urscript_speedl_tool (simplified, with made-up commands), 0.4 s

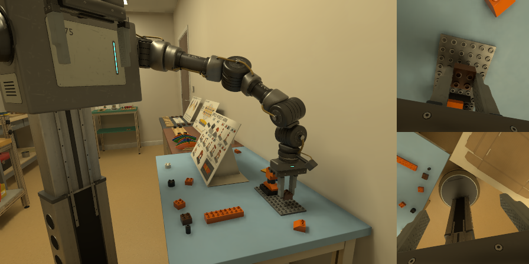R -183 -48 411, 0 100 0, -54 0 -84, 110. L 292 384 669, 0 100 1, -98 0 -21, 31. Camera 439, -1 23 97, 100 3 0

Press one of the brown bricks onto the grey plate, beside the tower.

right: speedl(in_tool([0.000, 0.000, 0.000, 0.00, 0.00, 0.00]), a=5)
right: rq_move(0)
left: speedl(in_tool([0.000, 0.000, 0.047, 0.00, 0.00, 0.00]), a=5)
left: rq_move(209)
